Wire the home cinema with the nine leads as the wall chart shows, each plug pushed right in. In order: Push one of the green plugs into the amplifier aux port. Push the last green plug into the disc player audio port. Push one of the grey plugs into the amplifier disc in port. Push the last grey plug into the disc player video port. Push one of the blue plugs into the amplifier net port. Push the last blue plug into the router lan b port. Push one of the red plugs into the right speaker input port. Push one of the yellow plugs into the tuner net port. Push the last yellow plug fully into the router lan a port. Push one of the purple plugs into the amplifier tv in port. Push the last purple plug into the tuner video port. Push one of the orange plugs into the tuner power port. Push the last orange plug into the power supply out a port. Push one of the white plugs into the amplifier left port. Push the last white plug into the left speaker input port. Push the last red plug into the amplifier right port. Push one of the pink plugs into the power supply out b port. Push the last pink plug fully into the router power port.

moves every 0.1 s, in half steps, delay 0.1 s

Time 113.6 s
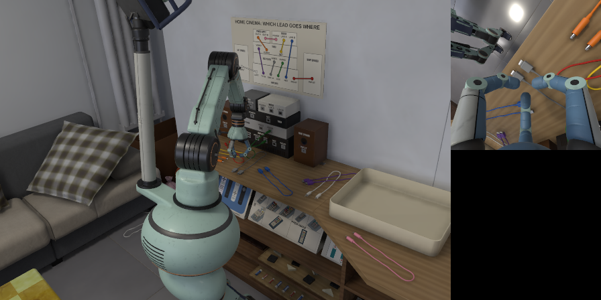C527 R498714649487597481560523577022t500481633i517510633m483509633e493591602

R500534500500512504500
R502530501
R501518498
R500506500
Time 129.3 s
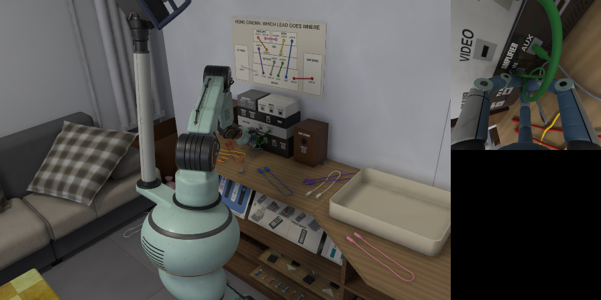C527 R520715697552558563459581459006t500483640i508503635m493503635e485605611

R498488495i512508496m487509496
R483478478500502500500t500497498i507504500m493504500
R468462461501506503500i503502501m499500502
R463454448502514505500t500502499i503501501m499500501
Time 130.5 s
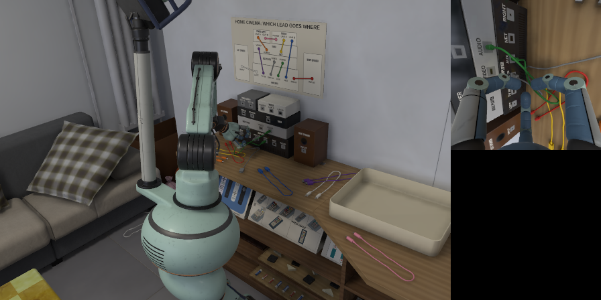C527 R510703676565566539428570501019t500482633i515509632m485509632e474589604

R495506476511548520500
R496504477511548520500
R496504477511548520500
R498504478511548520500
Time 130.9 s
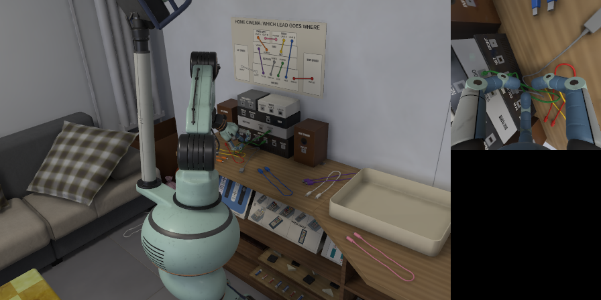C527 R508705669564574520425555538021t500481633i516510633m484509633e474589604

R496504477509548521500
R496504477509548521500
R498504478510548519500
R498504478510548519500
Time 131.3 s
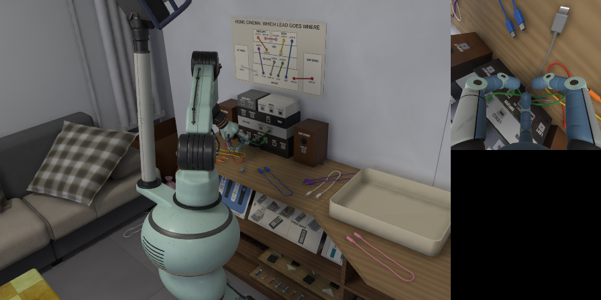C527 R507706664557582504438540567021t500481633i516510633m484509633e476589604

R499504476507548520500
R500502478507548520500
R500504478507548520500
R498504478505548519500
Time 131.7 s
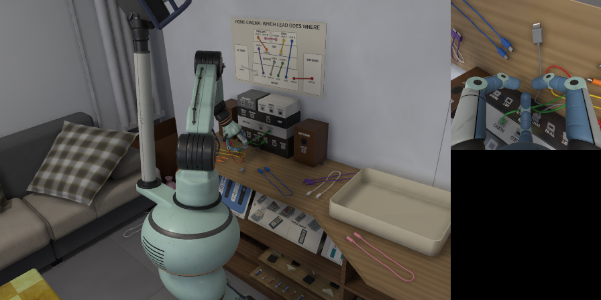C527 R507707659545589492458529586021t500481633i516510633m484509633e478589604

R498504478504548521500
R500504478504548521500
R500506478502548520500
R498508480502548520500
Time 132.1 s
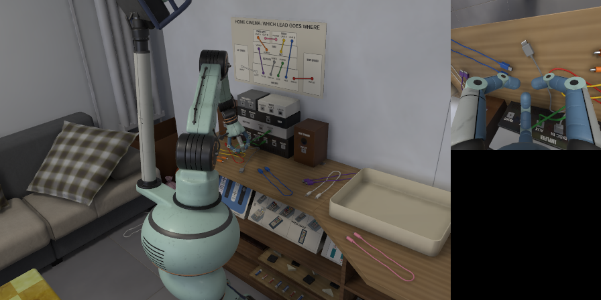C527 R506708654526595483489521597021t500481633i516510633m484509633e484588602

R498510478501548520500
R500512478501544520500
R501516481499540519500
R500518483498536516500
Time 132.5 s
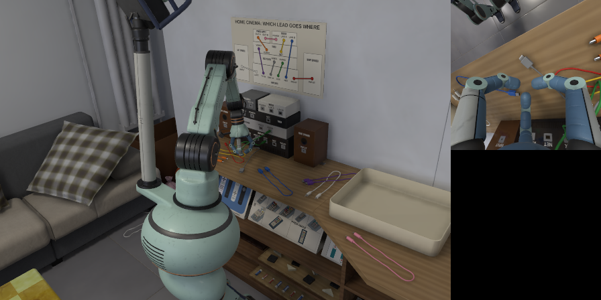C527 R505711649503598478523521595021t500481633i516510633m484509633e492589601

R501526487499530513500
R500534489501522509500
R500536494500512504500
R498532499499504502500
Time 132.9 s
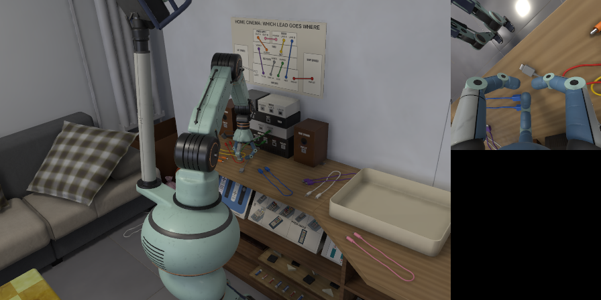C527 R504716646491597478539524589021t500481633i516510633m484509633e495592602

R500518500
R500506500
hold
hold
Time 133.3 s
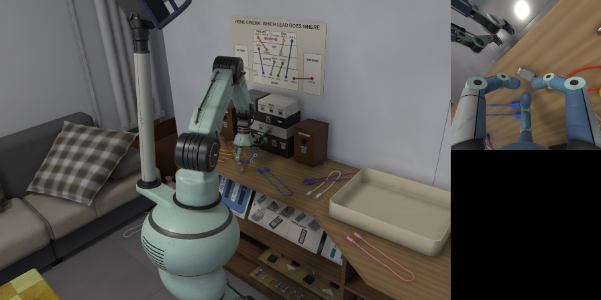C527 R504720646490597478540524588021t500481633i516510633m484509633e496595603

Rt500487506
Rt500475509
Rt500476508
Rt500482504
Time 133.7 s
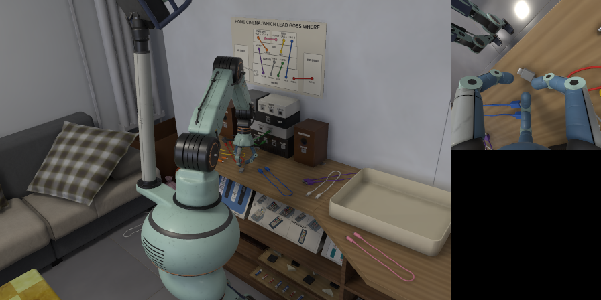C527 R504720646490597478540524588033t500464640i516510633m484509633e496595603

Rt500491501
hold
hold
Rt500501499
hold
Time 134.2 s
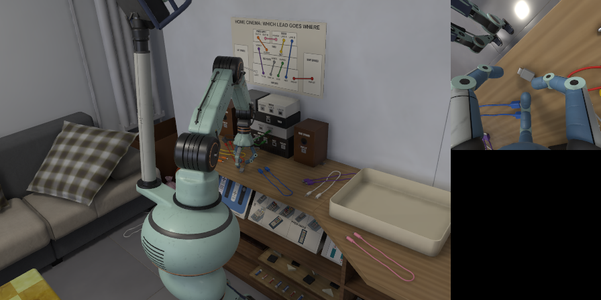C527 R504720646490597478540524588040t500453641i516510633m484509633e496595603

Rt500502499
Rt500501499
hold
R500502500500498500500
R500512504500492500500
R498526510500484500500
R498534510500486500500
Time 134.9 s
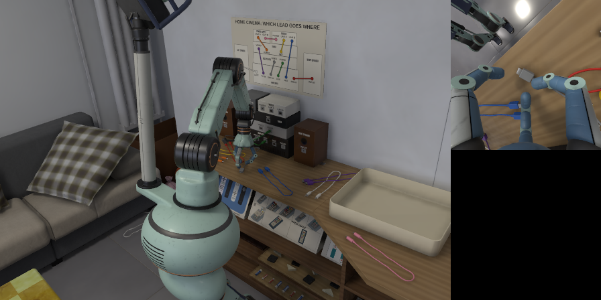C527 R504722647491597477537524590040t500453641i516510633m484509633e496596604

R498532506500492500500
R499526502
R500518500
hold
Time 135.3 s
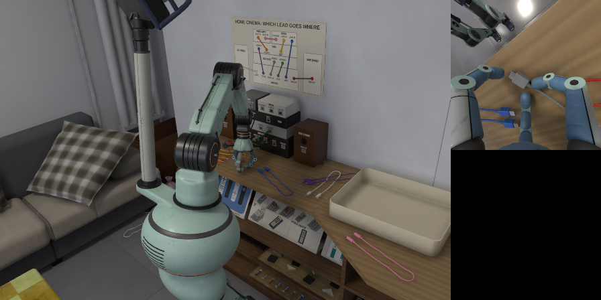C527 R504728648492597477532525592040t500453641i516510633m484509633e495602607

R500502500
R500500500
hold
Ri493496502m507496502
hold
Ri493496501m507496501
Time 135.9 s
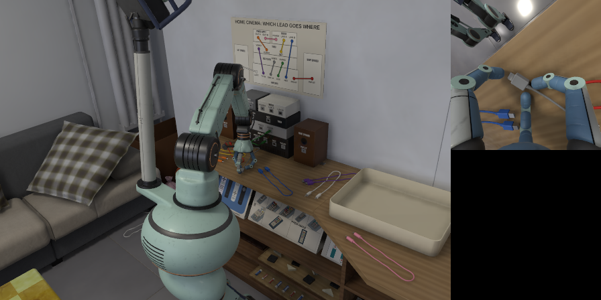C527 R504729648492597477532525592039t500453641i515509633m485509633e496602607

Ri491495498m509495498
Ri490494496m510495496
Ri490494495m510495495
Ri489495494m511496494
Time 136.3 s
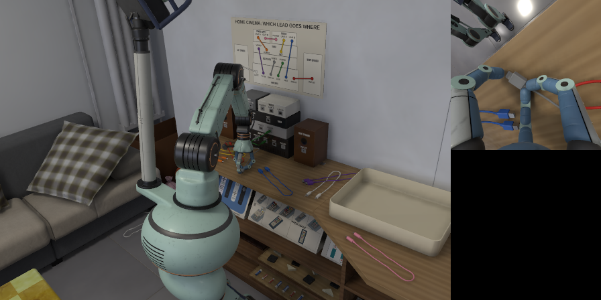C527 R504729648492597477532524592026t500453641i508503635m492502635e496602607

Ri489497494
Rt500499501m511499494
hold
Rt500499501
hold
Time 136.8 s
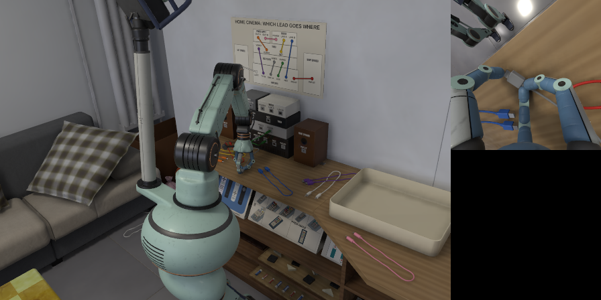C527 R504729648492597477532524592026t500452642i507501635m492501635e496602607

hold
R500488500
R500472500
R500460500
R500456500
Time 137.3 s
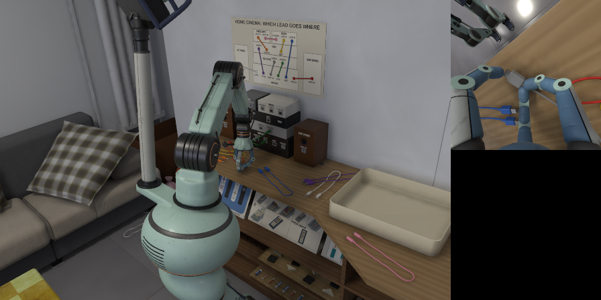C527 R504724648492597477532524592026t500452642i507501635m492501635e495599605

R500460500
R500468500
R500484500
R500494500
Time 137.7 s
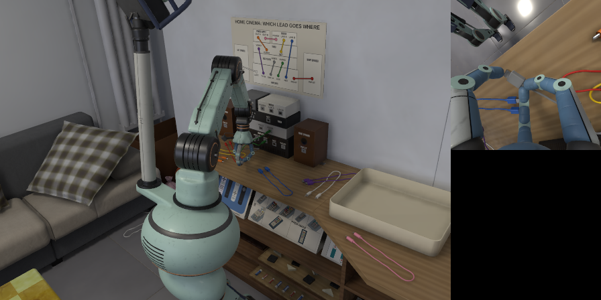C527 R504717648492597477532524592026t500452642i507501635m492501635e495594603

hold
hold
Rt500505499
Rt500524498
Rt500524497
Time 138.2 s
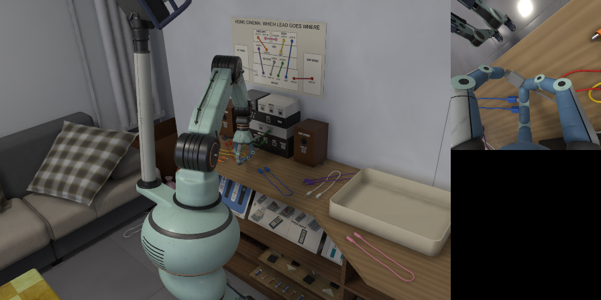C527 R504717648492597477532524592021t500459641i507501635m492501635e495594603

Rt500523496
Rt500523493
Rt500523493i489495492m511496492
Rt500523492i489493492m510494492
